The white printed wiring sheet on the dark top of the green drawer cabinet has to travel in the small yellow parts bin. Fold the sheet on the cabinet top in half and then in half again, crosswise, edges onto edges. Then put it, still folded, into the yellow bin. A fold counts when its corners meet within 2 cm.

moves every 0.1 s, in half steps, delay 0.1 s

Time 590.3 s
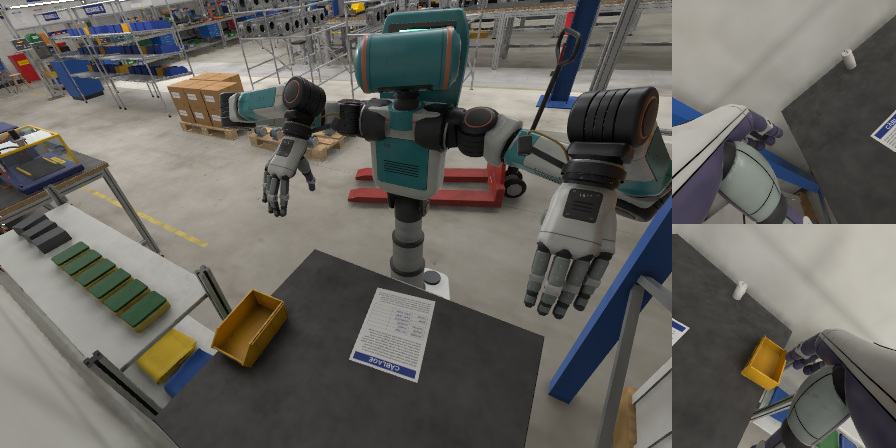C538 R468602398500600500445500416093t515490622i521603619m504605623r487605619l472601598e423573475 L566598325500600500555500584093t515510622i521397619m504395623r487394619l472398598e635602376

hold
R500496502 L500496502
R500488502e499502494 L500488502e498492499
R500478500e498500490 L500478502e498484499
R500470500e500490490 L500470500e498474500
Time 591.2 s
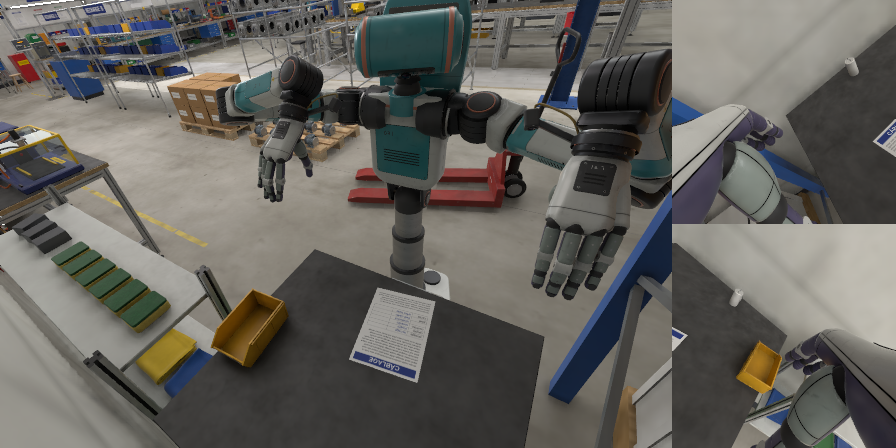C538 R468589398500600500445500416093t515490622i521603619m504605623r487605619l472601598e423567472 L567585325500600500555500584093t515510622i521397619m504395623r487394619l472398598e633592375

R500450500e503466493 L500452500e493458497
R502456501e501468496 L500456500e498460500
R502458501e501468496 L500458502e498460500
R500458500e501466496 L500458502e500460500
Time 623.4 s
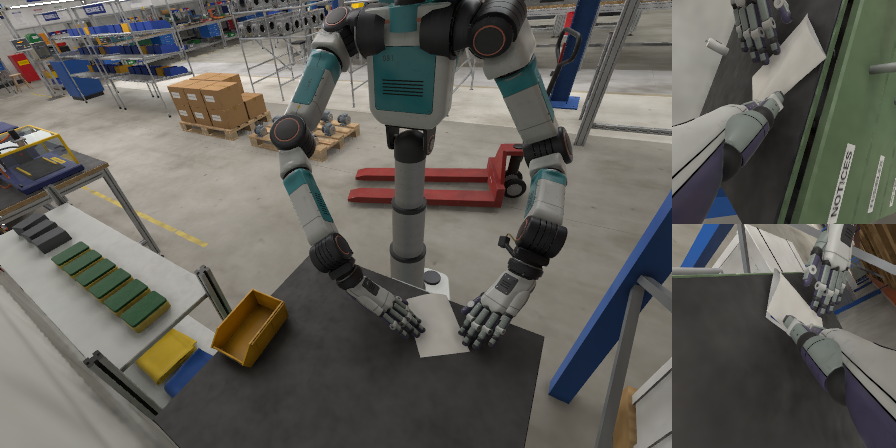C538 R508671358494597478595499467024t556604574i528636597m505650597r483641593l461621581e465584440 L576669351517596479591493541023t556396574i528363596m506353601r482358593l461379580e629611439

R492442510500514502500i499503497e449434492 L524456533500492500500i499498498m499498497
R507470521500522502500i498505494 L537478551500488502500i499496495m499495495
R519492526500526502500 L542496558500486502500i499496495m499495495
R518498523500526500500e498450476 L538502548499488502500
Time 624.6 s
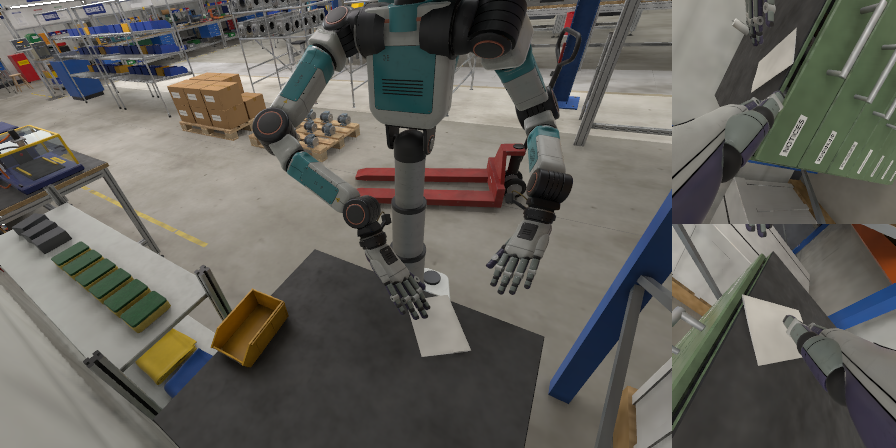C538 R518661371483597485565500424026t556604574i527640593m505650597r483641593l461621581e453581446 L600663384516597482577499564026t556396574i527360592m504350597r482358593l461379580e638598478

R540498519500536500500
R540498519500536500500
R541498519500534500500
R543498517500534500500
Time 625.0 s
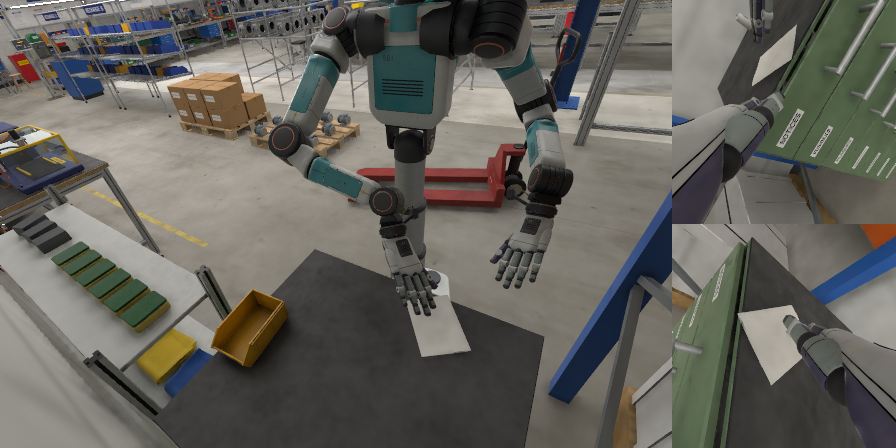C538 R527661377479597491538500407026t556604574i527640593m505650597r483641593l461621581e463595451 L602663386516597483575499566026t556396574i527360592m504350597r482358593l461379580e638595483

R543500515500536502500e554532495 L500500502
R544502512500536502500e560528492
R545504510500534502500e567528495
R549508507498534500500
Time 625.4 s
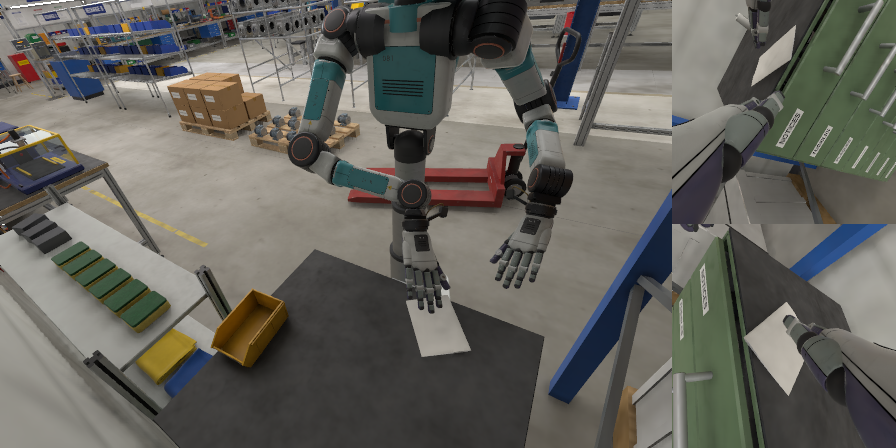C538 R536661379478597497514500401026t556604574i527640593m505650597r483641593l461621581e472600451 L602663386516597483575499566026t556396574i527360592m504350597r482358593l461379580e638595483

R550512505498536500500
R551512500500536502500
R550512496500534502500
R550512496500534500500
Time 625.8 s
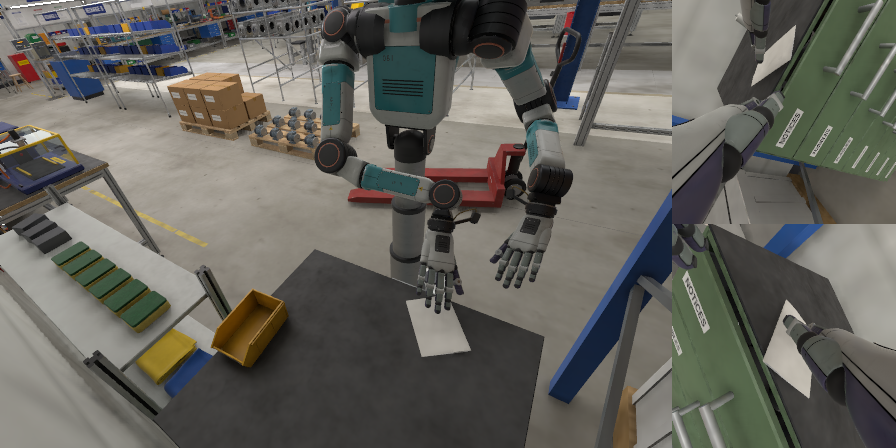C538 R547664380477597503486500401026t556604574i527640593m505650597r483641593l461621581e490605450 L602663386516597483575499566026t556396574i527360592m504350597r482358593l461379580e638595483

R544510496500532500500
R526504498500518500500
hold
R498500500498500500500
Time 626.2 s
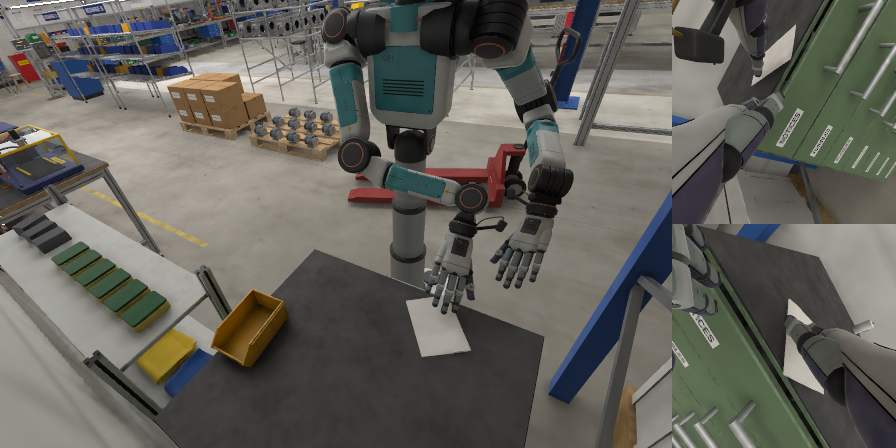C538 R554666380478597508468501405026t556604574i527640593m505650597r483641593l461621581e506606449 L602663386516597483575499566026t556396574i527360592m504350597r482358593l461379580e638595483

hold
hold
hold
hold
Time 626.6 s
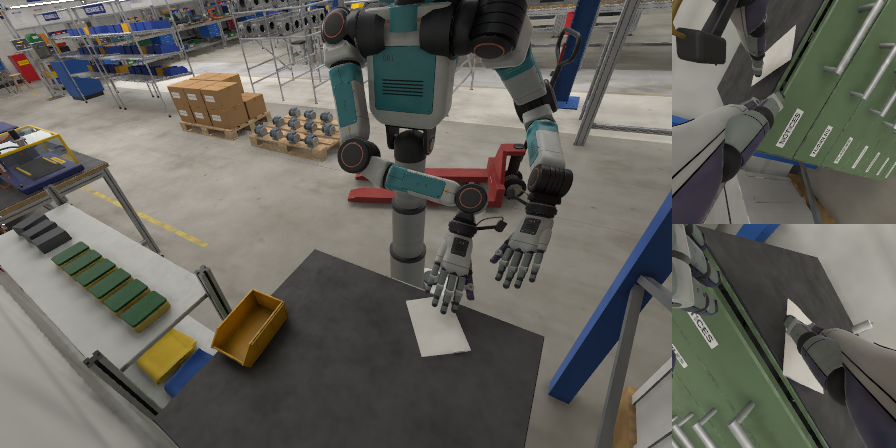C538 R554666379478597507468500405026t556604574i527640593m505650597r483641593l461621581e506606449 L602663386516597483575499566026t556396574i527360592m504350597r482358593l461379580e638595483

Re496494493
Re489484478
Re484474467
Re483470463
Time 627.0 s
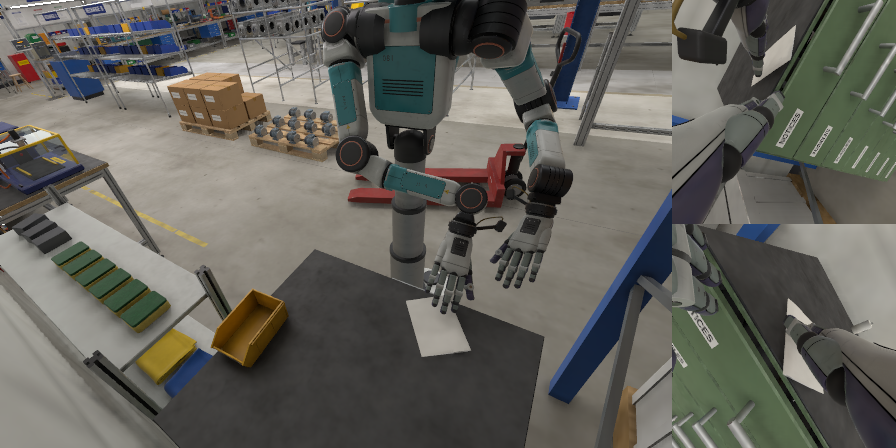C538 R554666380478597507468499405026t556604574i527640593m505650597r483641593l461621581e505604447 L602663386516597483575499566026t556396574i527360592m504350597r482358593l461379580e638595483

R502504500 L503510497
R504516501 L514532490
R505524503 L520542489
R502526501 L518536490
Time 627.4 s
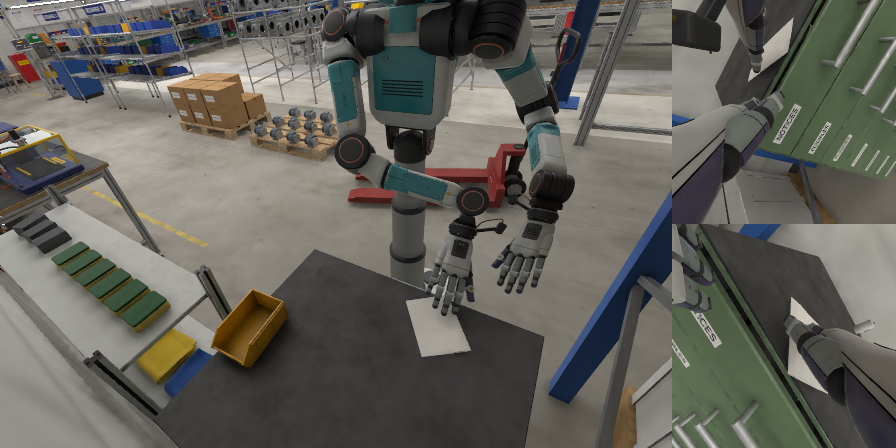C538 R555668380478597507468500405026t556604574i527640593m505650597r483641593l461621581e504601442 L604668385516597483575499566026t556396574i527360592m504350597r482358593l461379580e638595482

R500526502e513510513 L512524491
R499522504
R494514510500492500500e492514516
R483510514502476500500m500499501e461524528
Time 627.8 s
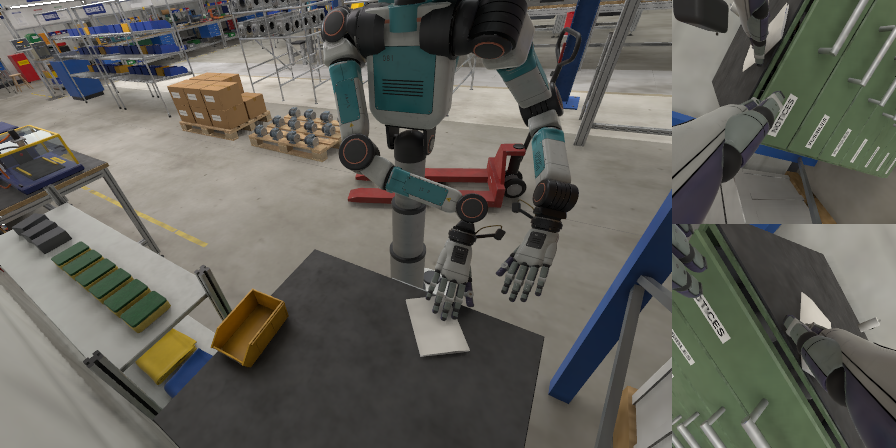C538 R555673380478597506469499405027t556604574i526642590m504651595r483641593l461621581e507602445 L606672384516597483575499566026t556396574i527360592m504350597r482358593l461379580e640596478

R473508515502466500500e443528538
R466506514504462499500i501496504m501497504e440526543
R466504512504462499500i501496505e444522542
R467504510504462501500i501495506m501496505e449520543
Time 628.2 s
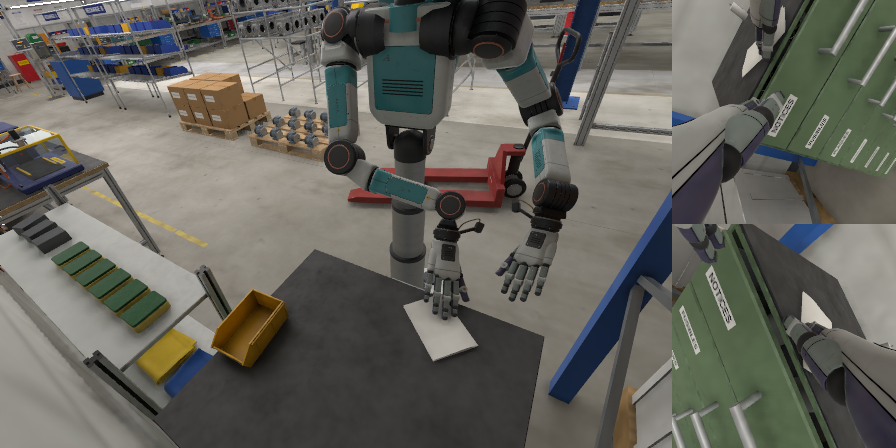C538 R549673382477597500494499400028t556604574i526642589m504652594r483641593l461621581e496608452 L606672384516597483575499566026t556396574i527360592m504350597r482358593l461379580e640596478

R467506508504462501500i502495506m501496505e448512533
R466506504502462500500i502495506m501496505
R467506502504464501500i502495506m501496505
R467506502504464501500i502495506m501496505
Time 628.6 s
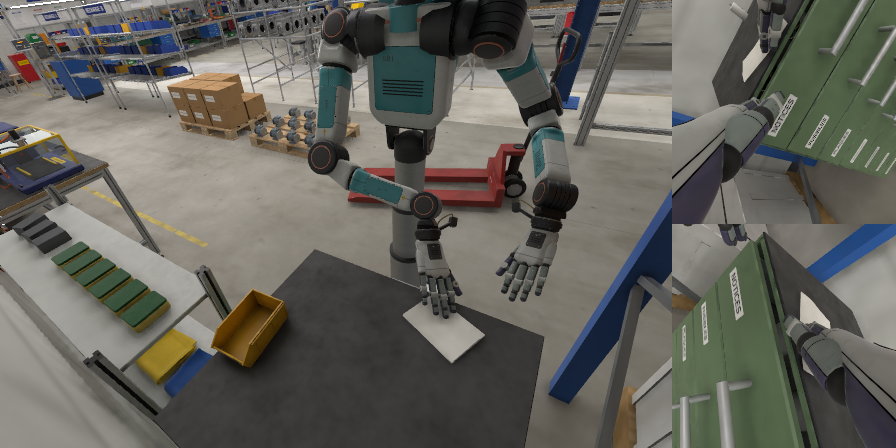C538 R543673382478597492523497403027t556604574i526641591m504651596r483641593l461621581e484610459 L606672384516597483575499566026t556396574i527360592m504350597r482358593l461379580e640596478

R469508499504462501500
R469508497504462501500i502495506
R470508495507462503500m501496504
R471506492507462503500i502495507e456456469
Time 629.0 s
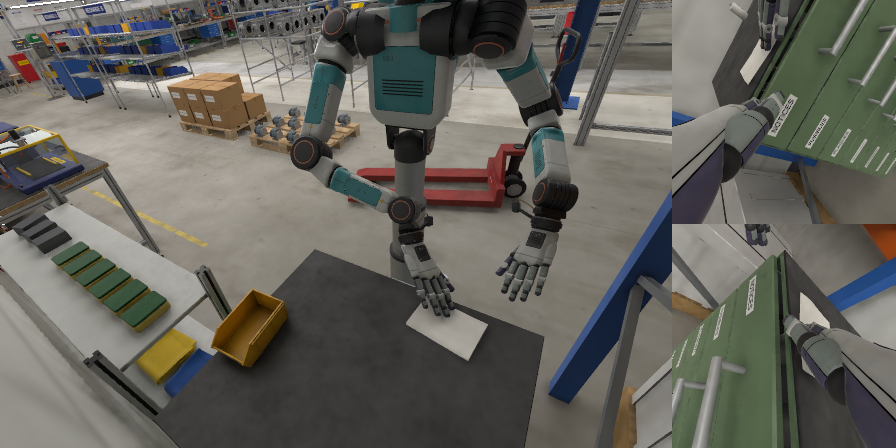C538 R537673381481597486549497413027t556604574i526641591m504650596r483641593l461621581e472605458 L606672384516597483575499566026t556396574i527360592m504350597r482358593l461379580e640596479

R473508492505462503500e461452464
R473508490505462503500m502496504
R474508488505462503500i503495505
R476510487505462505500
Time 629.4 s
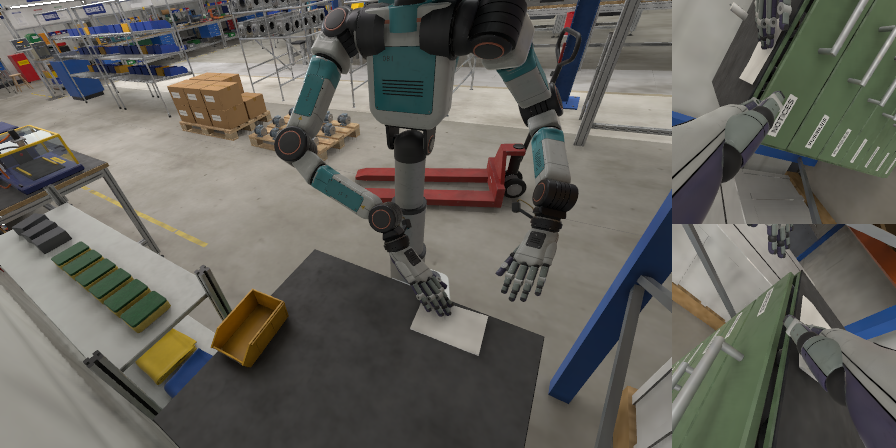C538 R532673378486597481572497431026t556604574i526640592m503649598r483641593l461621581e463596452 L606672384516597483575499566026t556396574i527360592m504350597r482358593l461379580e640596479

R478510485505462505500m503498503
R480510484505462505500
R483508488505468505500 L498502500
R488508491506480507500i503495505e528438444 L493504504
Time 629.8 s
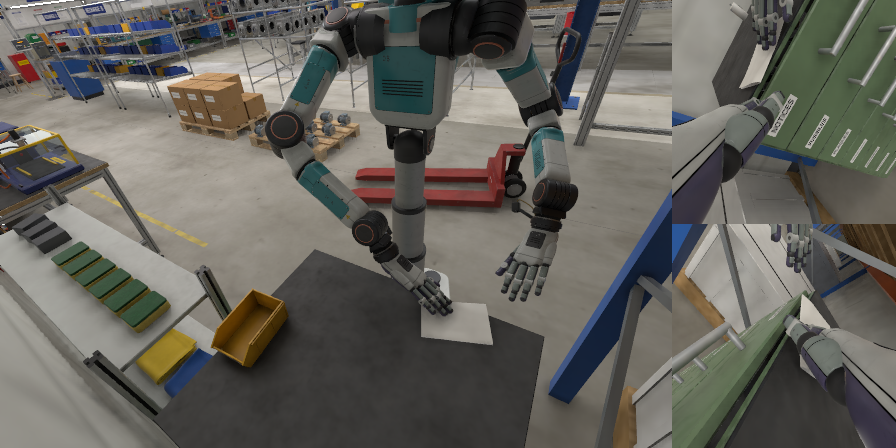C538 R529673374492597477588496454026t556604574i527641592m504649597r483641593l461621581e461581440 L606672384516597483575499566026t556396574i527360592m504350597r482358593l461379580e640596479

R490508494504486507500e526460463 L489504507
R491508498504486507500i502494505e524470472 L487504507
R492508494504488507500i502494506e519488483 L487506505
R494508493504488507500i502494506m501497503 L489506505
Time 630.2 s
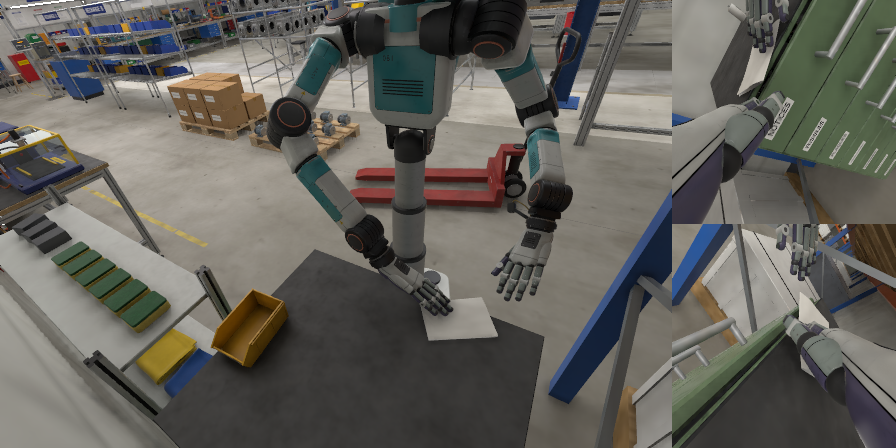C538 R527673372494597477593497463026t556604574i527640591m505650597r483641593l461621581e465571431 L604673385516597483575499566026t556396574i527360592m504350597r482358593l461379580e638597480

R492508492503486505500i501494507 L485506508
R490510486503476505500 L474512512
R489510480501466506500m500498503 L467518516e480510509
R491510480501462506500 L463520517e489506505
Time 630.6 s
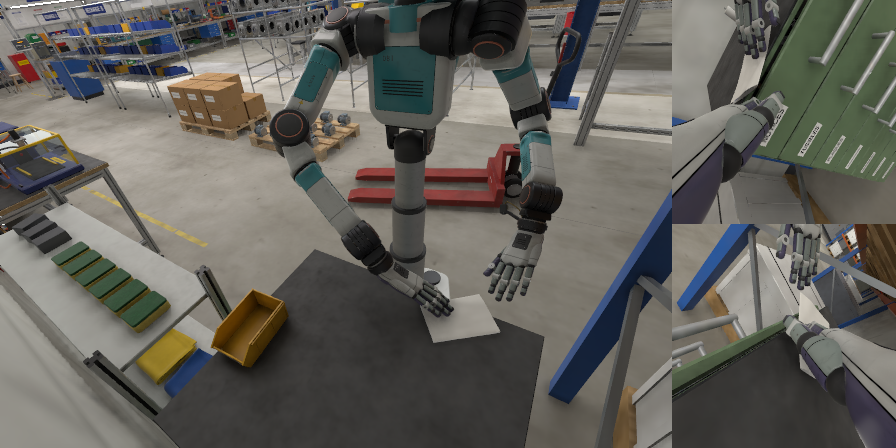C538 R527673369497597477597497477026t556604574i527640592m505649597r483641593l461621581e465580436 L599675387516597483575499566026t556396574i527360592m504350597r482358593l461379580e634599481

R495510481501464506500 L467516516e494504501
R497508488501478506500m500497503 L481508509
Rm500498502 L495502503
hold
